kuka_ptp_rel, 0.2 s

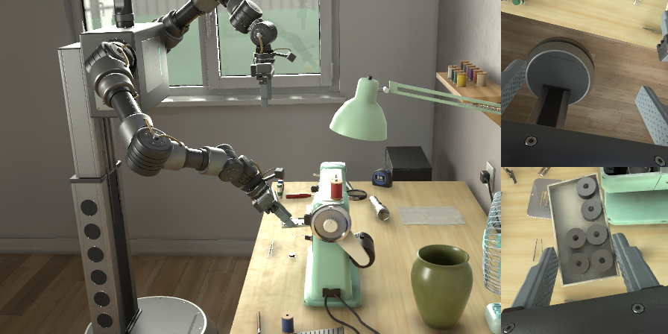R joints 42 49 -69 95 -24 -38 85, 598 -311 94, 63 12 -76, 19 -98 0, 55. L joints 128 -19 -130 76 -44 46 -169, 522 -81 413, 0 0 -100, 0 -100 0, 110. Torso joints 831. Camera 732 -1972 791, -14 94 -30, 99 13 -5

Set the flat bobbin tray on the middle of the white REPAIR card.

R: PTP_REL {A1 0.62, A2 -6.77, A3 0.20, A4 -2.35, A5 -0.78, A6 -4.57, A7 0.01}
R: GRIP(44.2)
L: PTP_REL {A1 -0.05, A2 -0.01, A3 -0.08, A4 -0.11, A5 0.02, A6 0.07, A7 -0.07}
